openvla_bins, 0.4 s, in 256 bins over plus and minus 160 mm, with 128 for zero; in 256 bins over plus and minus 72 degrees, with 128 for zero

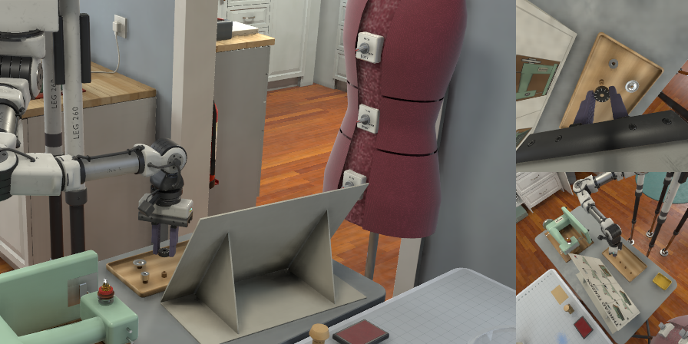R -209 173 1773, -7 93 37, -98 -14 15, 26. Base. Camera 901, 7 -93 -37

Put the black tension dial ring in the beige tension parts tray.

127 147 137 128 128 128 55 128 128 128
